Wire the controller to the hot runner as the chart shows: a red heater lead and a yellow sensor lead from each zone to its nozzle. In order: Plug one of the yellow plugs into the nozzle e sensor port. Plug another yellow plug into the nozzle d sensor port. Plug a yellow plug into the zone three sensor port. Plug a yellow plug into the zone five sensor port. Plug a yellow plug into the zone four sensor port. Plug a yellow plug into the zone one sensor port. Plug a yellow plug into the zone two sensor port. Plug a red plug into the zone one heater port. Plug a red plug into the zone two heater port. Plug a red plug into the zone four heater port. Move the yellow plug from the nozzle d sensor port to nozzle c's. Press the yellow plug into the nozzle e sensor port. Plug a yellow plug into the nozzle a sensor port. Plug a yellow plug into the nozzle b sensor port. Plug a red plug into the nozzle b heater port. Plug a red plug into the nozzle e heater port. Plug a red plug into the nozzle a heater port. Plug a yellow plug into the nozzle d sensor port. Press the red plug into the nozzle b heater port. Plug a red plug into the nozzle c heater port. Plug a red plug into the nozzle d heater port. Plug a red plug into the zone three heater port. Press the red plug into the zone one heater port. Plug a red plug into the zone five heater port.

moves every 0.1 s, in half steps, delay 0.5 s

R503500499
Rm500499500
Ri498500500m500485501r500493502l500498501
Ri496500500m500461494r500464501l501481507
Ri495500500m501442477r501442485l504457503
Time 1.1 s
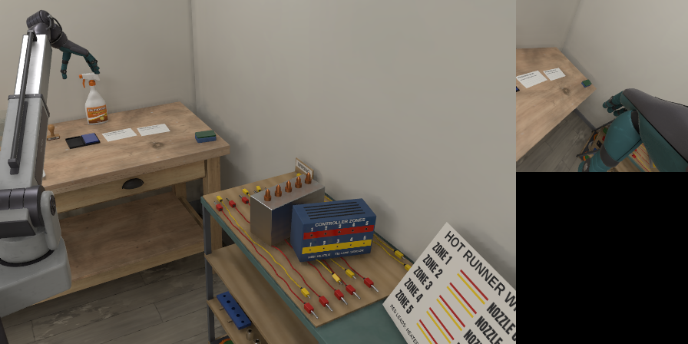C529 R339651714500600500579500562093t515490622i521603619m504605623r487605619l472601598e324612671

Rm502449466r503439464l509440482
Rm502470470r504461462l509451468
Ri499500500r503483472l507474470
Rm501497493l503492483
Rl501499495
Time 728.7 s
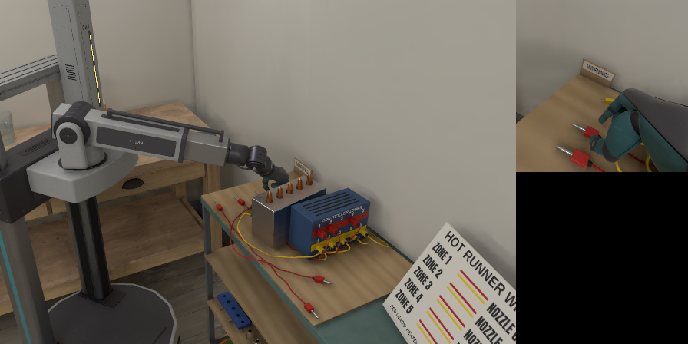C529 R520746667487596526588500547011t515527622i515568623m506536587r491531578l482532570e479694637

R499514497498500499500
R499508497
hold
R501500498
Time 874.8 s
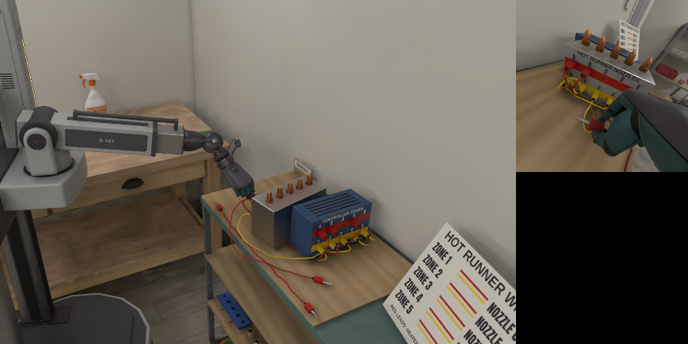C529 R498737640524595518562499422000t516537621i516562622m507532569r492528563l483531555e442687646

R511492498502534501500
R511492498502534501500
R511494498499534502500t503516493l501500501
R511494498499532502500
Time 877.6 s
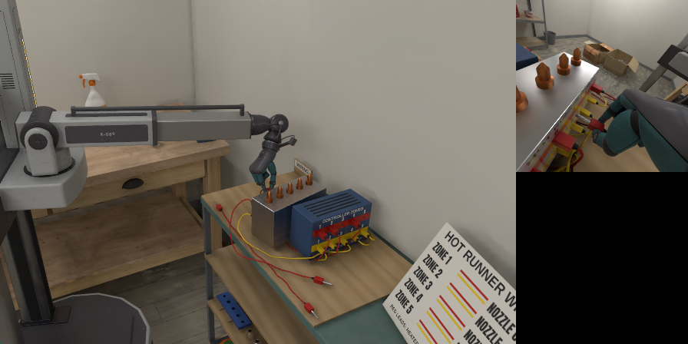C529 R515729637523595480421507439000t516537621i516562622m507532570r492528563l483530556e498679661

R501498498505498503500
R501496496514494512500
R500496493515494513500
R501498491
R503500492503500502500
R503500495
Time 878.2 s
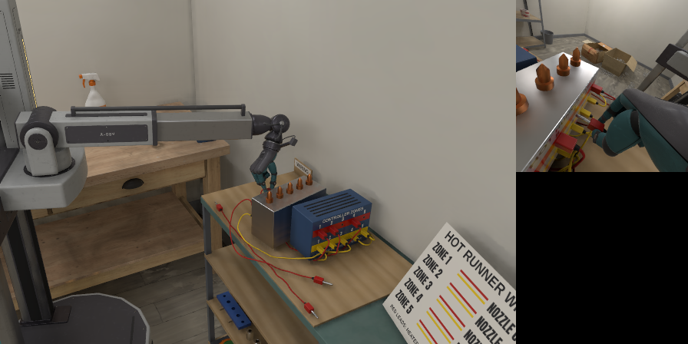C529 R515728636523595480421507439000t516537621i516562622m507532570r492528563l483530556e499679661

R505500496
R506500494
R504500493
R503498495
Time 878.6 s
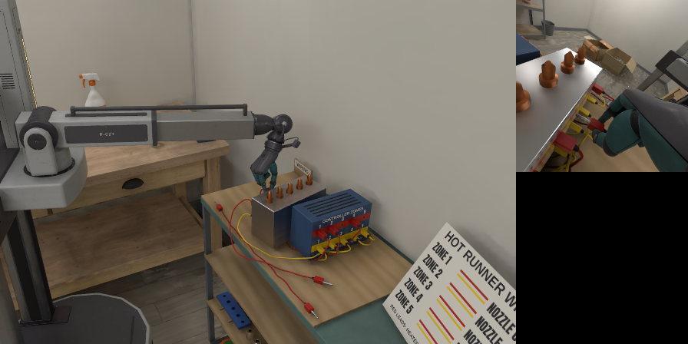C529 R515728636517598489422507437000t516537621i516562622m507532570r492528563l483530556e501677657

R503498495
R503500495
R503500495
hold
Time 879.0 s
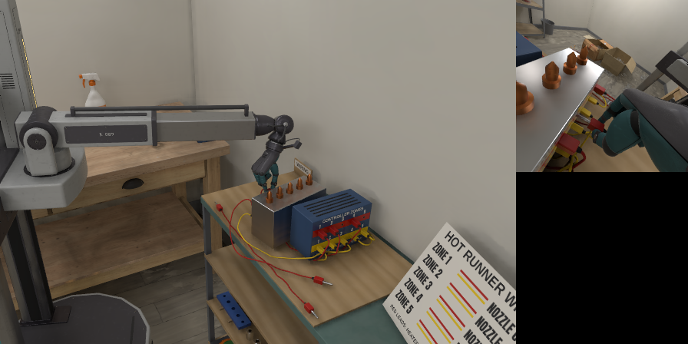C529 R516728635517598490422507438000t517537621i516562622m507532570r492528563l483530556e502677656

hold
hold
hold
hold
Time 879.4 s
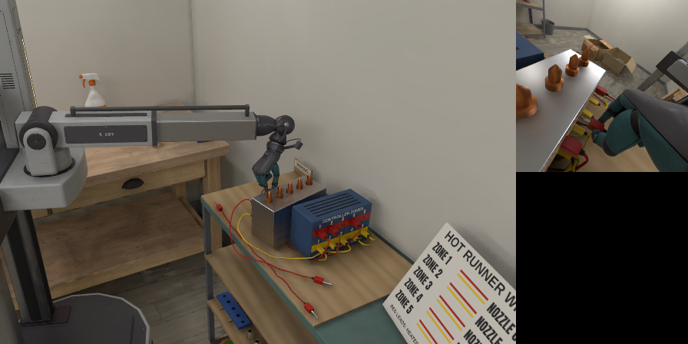C529 R516728634517598490422507438000t517537621i516562622m507532570r492528563l483530556e503677655

R502500497501500498500
R506500494502500497500
R507500493502500497500
R506500492503500495500
R507500490503500495500t503519491i504477492
R508500488502500497500t504523489i505473490
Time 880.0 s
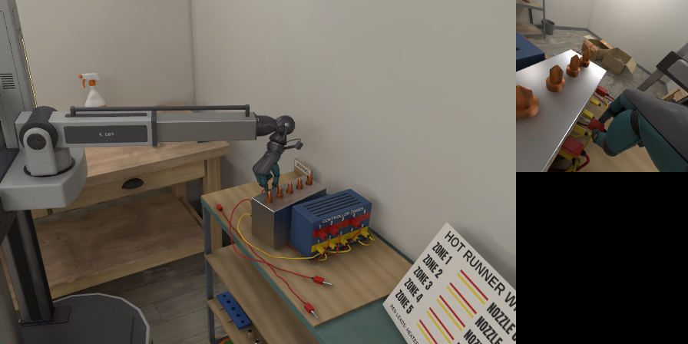C529 R517728633517598490422507438000t517537621i516562622m507532570r492528563l483530556e503677655

R507500490502500497500t504527486i504468486
Rt503530484i503464483
Ri507465484
Rt505530483
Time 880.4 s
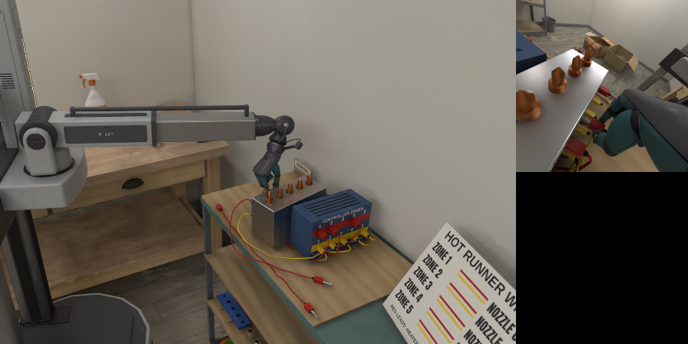C529 R517728633520598492423511438000t516537621i516563622m507532570r492528563l483530556e502676653

Rt507535478i509460479
R505500496
R507500493t506535478
R507500490t506534479
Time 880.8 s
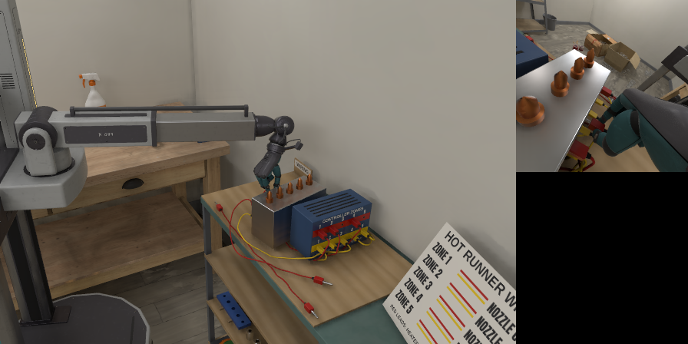C529 R518728632522597493423513438000t516538621i516562622m507532570r492528563l483530556e502675651

R508500488
R510500490
R511500491
R514500490
R515500488
R502502497500500500500t507535476i508459479
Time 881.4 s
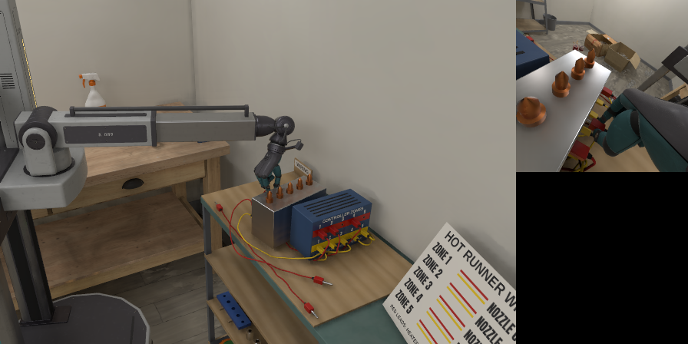C529 R518728631522597493423513438000t515538621i516562622m507532570r492528563l483530556e502675651

R499502497
hold
hold
hold
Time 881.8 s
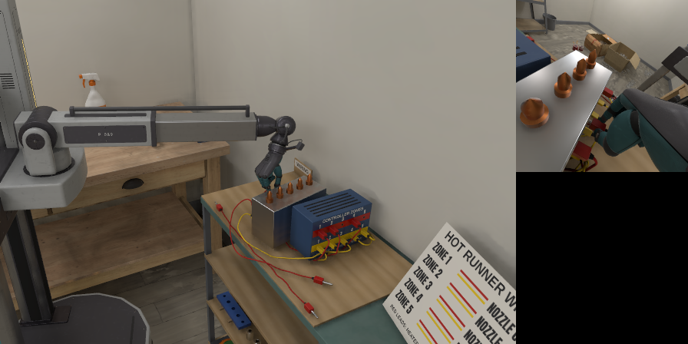C529 R519728631521597493422513438000t514539620i516563622m507532570r492528563l483530556e503675650

hold
R504500493500498500500
R507500493
R510500492
R510500492
hold
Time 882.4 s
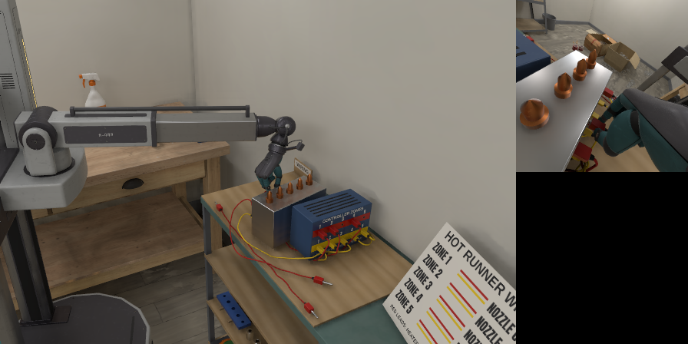C529 R519728631521597493422513438000t515540620i516563622m507532570r492528563l483530556e503675650

hold
hold
R509500494
Rt507533478
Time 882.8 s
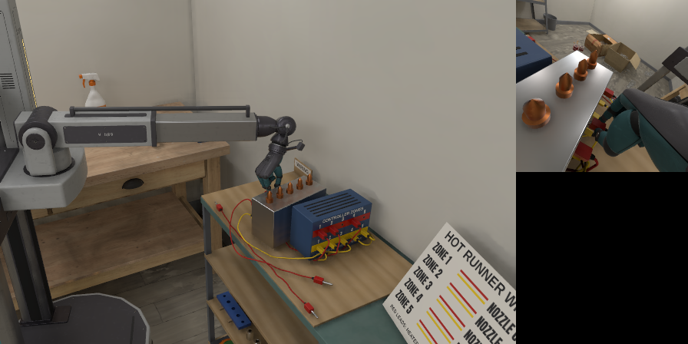C529 R520728630521597493423513438000t514540620i515564622m507532570r492528563l483530556e504675650

R509500494
hold
hold
R509500494
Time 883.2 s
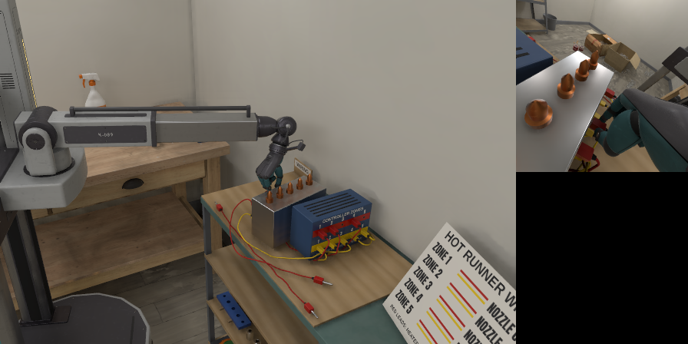C529 R520728630521597493423513438000t514541619i515564622m507532570r492528563l483530556e504675650

R512500493
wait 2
R512500493
R514500493
Rt509531480i509456478
R512500493
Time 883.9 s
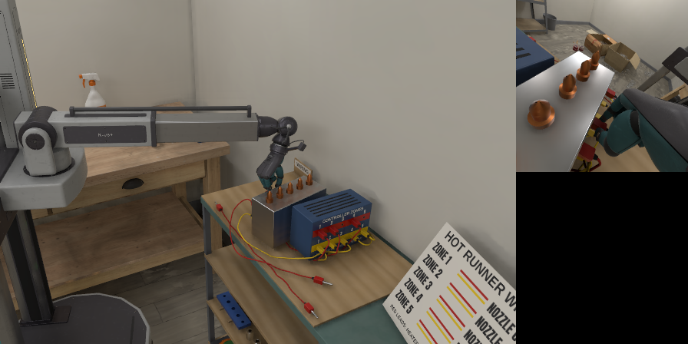C529 R520728630521597493423513438000t513541619i515565622m507532570r492528563l483530556e505676650

hold
hold
R510502492
R511504491
hold
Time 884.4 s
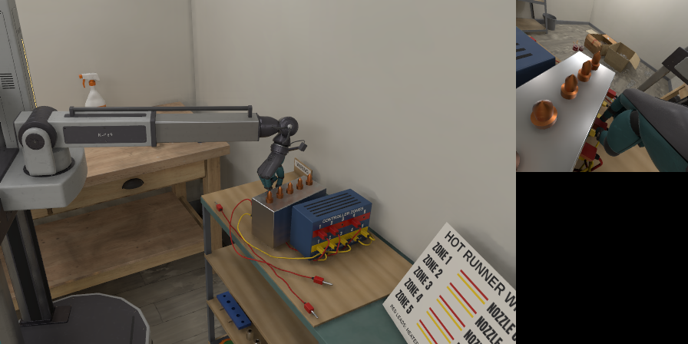C529 R521728630521598493422513438000t513542619i515566623m507532570r492528563l483530556e506676649

hold
hold
R509502494
R510502492
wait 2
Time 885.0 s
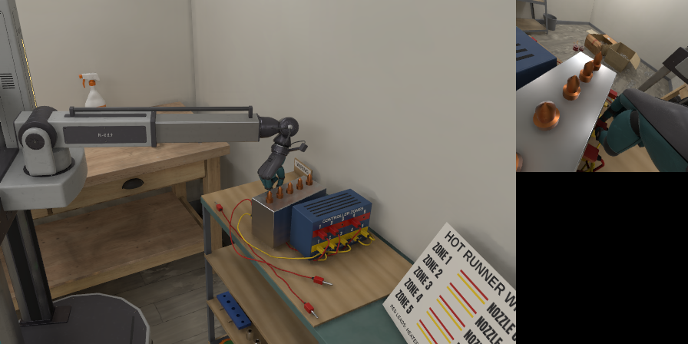C529 R522728629521597493423513438000t513542619i515566623m507532570r492528563l483530556e506676649

hold
R505502496
R501502498
R497502501
R496502502
hold
Rt506525486i507463484
Rt505524487i506464485
Rt506528483i508461482
Rt506533479i508458479
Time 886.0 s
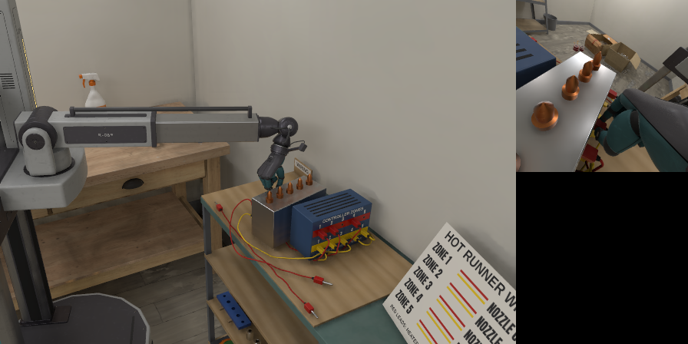C529 R521728629522597493423513438000t514541619i515565622m507532570r492528563l483530556e505676649

hold
hold
R500502500t503518491i504477492l500500501
Rt500499500i499500500r500500501l501500500
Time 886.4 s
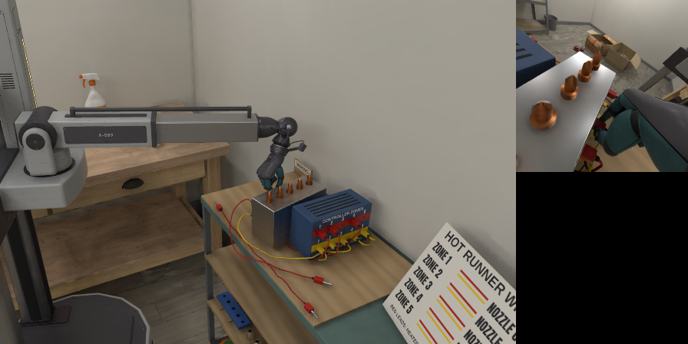C529 R521728629522597493423513438000t515541620i516564622m507532570r492528563l483530556e504676649

Ri499500500r501500500l501500500
Rt499499500i498500500r500500499l501500500
Ri500499500r500500499
Rt500499500i500500499
Rt500497500i500502500
Rt500497500i500503500
R501500498i500502499
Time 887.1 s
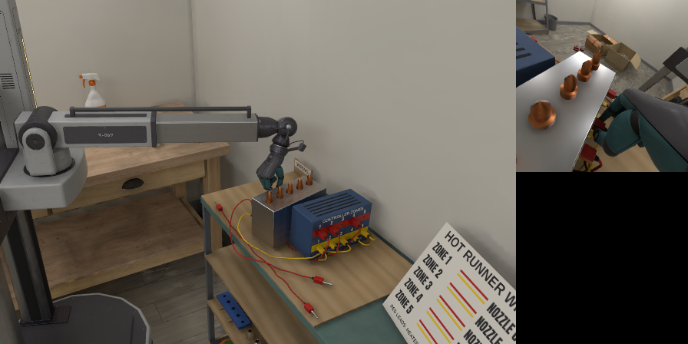C529 R521728629522597493423513438000t516539620i516567623m507532570r492528564l483530556e504676650

R500496500t500497501i500502500m500500503r499500503l500500502
R489482512t500493501m500499507l500500508
R476470528500498500500t500493501i499501500m500502510r499501509l500500507
R470472533497490501500t500494501i499499500m500502507r500501506l500502510
R470480530496480499500m500502505r500501504
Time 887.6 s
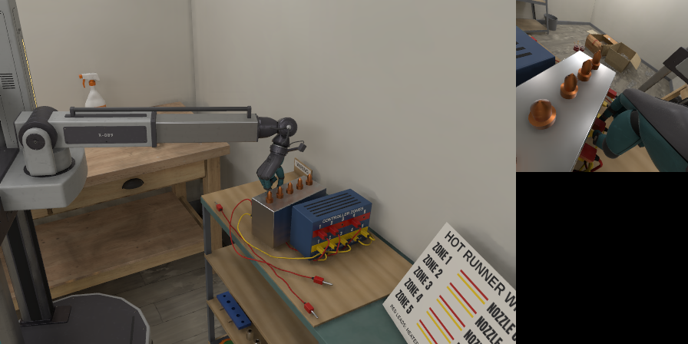C529 R521729630522597493423513438000t515536620i516569623m507532570r492528564l483530556e504676650

R475490526496472499500i500498500m499503505r500501503l500501505
R478494521494466498500i500498500m499503505r500501503l500501504
R483496518494464498500m499501503r500501503
R483498515494466498500m500501503r500501502
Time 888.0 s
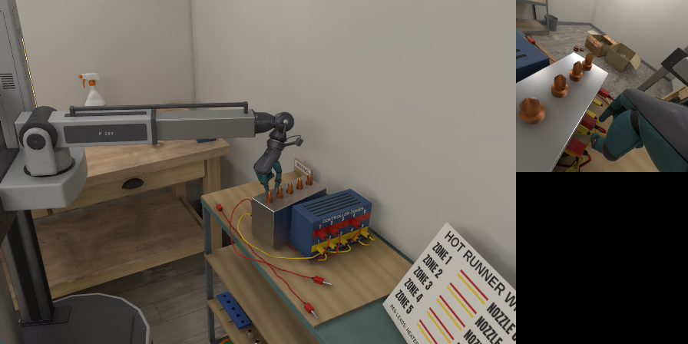C529 R518725633522597493423513437006t515530621i516570623m507532576r492528569l482530561e502673652

R484500513494466498500l500501502
R485498512494464498500m500501502
R486498510495464497500
R485500512495466497500m500500501
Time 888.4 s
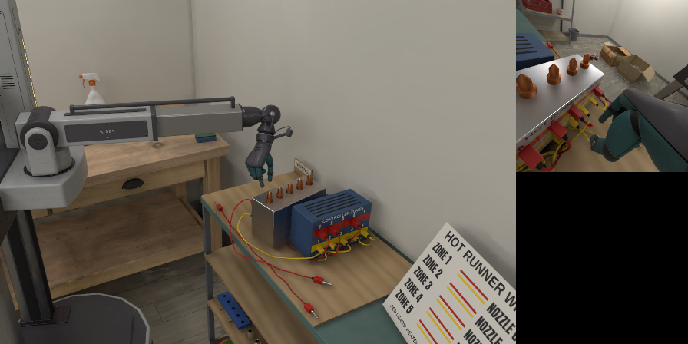C529 R512722639524597495441510420010t515527622i515568623m506536584r492530576l482532568e491671660

R485500512495466497500
R485502512498464496500
R484504509498464496500
R484504509499464497500
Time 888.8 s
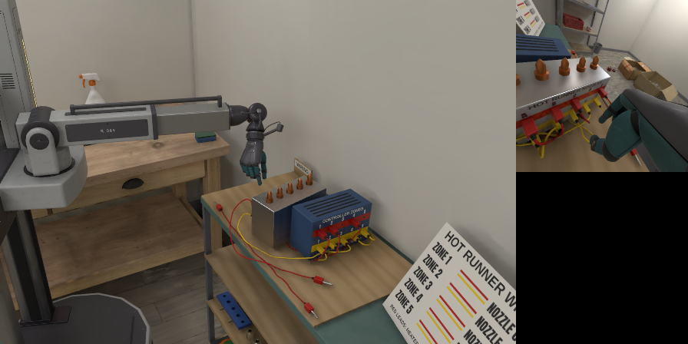C529 R508722643526596497464507407010t515527622i515568623m506536586r492531578l482532570e479672664

R486504510499464497500
R486504510498464496500
R484506509498464496500
R487508508501466496500
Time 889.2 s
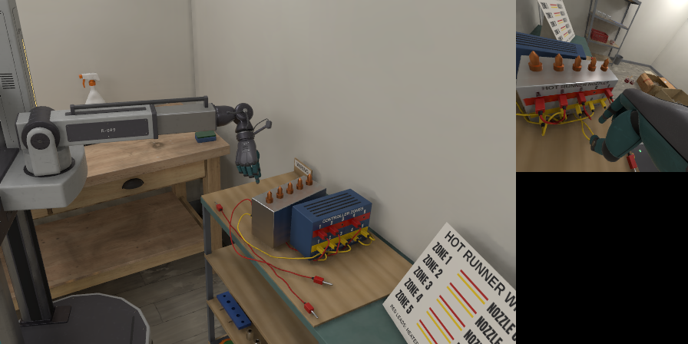C529 R505722646529596502491505401010t515527622i515568623m506536587r492531578l482533570e467673666

R488508507501466496500
R487506505499464497500
R488506504499464497500
R488508504499464497500
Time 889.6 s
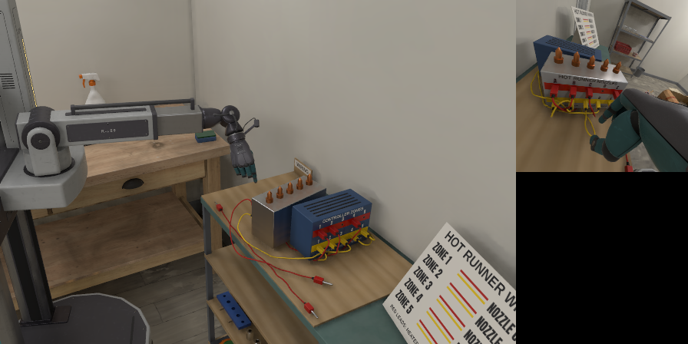C529 R502723648530595508516503401010t515527622i515568623m506536587r492531578l482533570e456674664

R486510503499464497500
R487510501499466497500
R487508501501466498500
R486510500500464500500
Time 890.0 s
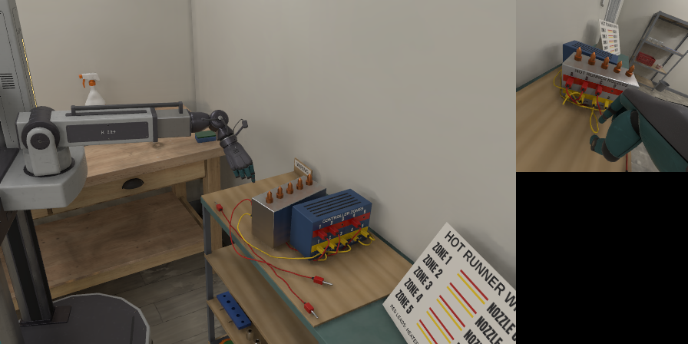C529 R499724650529594516545501411010t515527622i515568623m506536587r492531578l482533570e446676659

R485512497500464500500
R485514497502464501500
R485514497502464501500
R483514496500464500500
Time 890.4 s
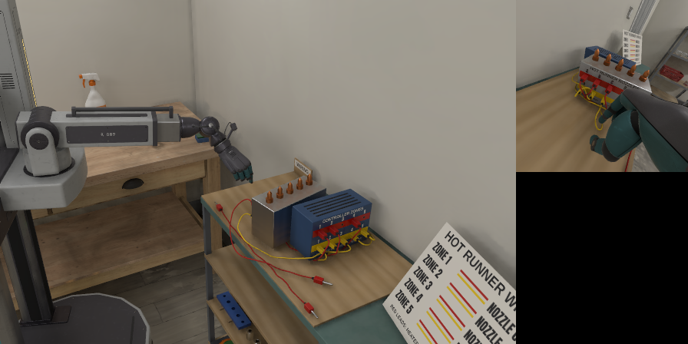C529 R496726651526594522565500424010t515527622i515568623m506536587r492531578l482533570e438678653

R483514493500464500500
R483516493502464501500
R483518493502464501500
R484518492500462500500
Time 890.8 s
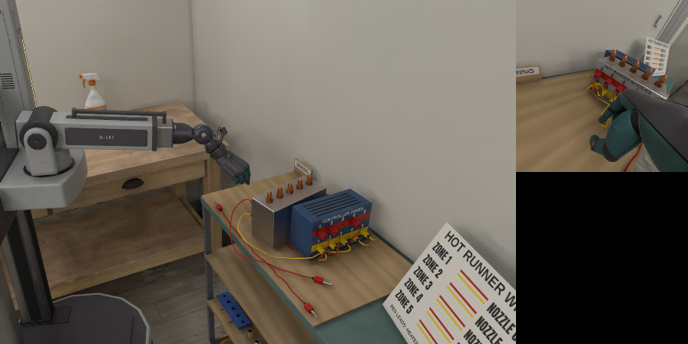C529 R492729652519594528583500444010t515527622i515568623m506536587r492531578l482533570e433680646

R482518490500462500500
R482518490502464501500
R482520488502464501500
R480522487500464500500
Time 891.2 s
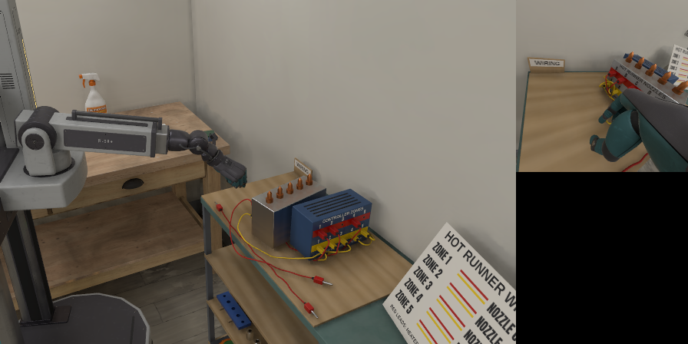C529 R487732651509594532596500472010t515527622i515568623m506536587r492531578l482533570e431683637

R477524484500464500500
R476526482500464500500
R475526480500464500500
R475524480502464501500
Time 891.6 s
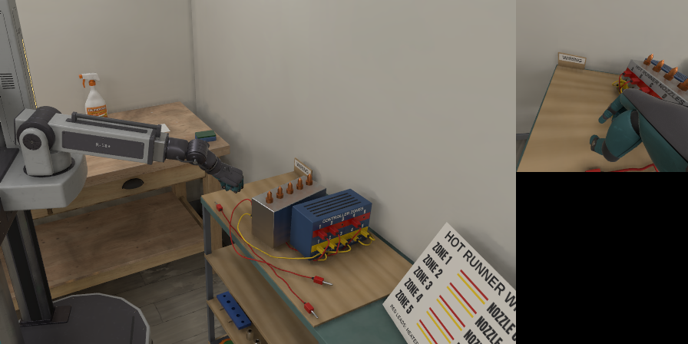C529 R483736649500594534600500500010t515527622i515568623m506536587r492531578l482533570e430686629

R478520483501472503500
R487516487499480502500
R494508491
R499502497
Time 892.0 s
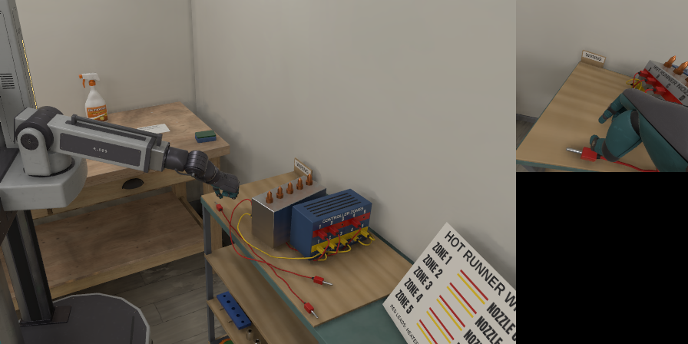C529 R478741646493594533597499524010t515527622i515568623m506536587r492531578l482533570e431690621

hold
hold
R499508502
R496516502
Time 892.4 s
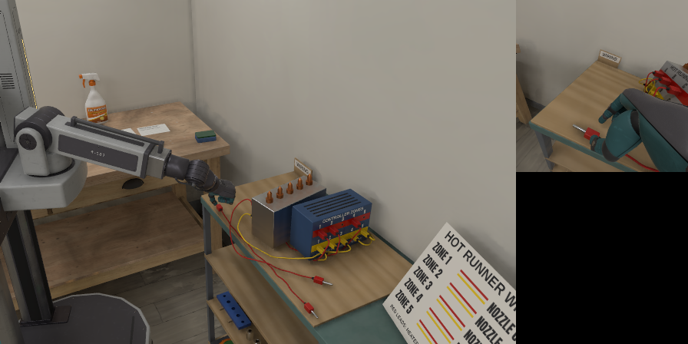C529 R472746642485594530589500545010t515527622i515568623m506536587r492531578l482533570e432694615

R499520502
R500520500
R500518500
R503516499
R503510499
